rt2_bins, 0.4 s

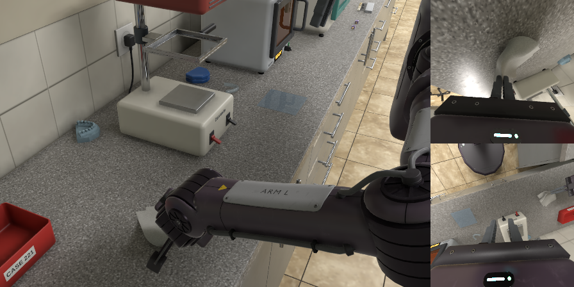R 333 -82 343, 18 18 -97, 15 97 21, 26. L 445 321 49, 32 -66 -68, 89 -3 45, 3. Camera 144 852 647, 35 -74 -57, -90 -43 2

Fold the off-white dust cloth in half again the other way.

0 128 128 128 128 128 128 195 108 128 112 135 78 135 249
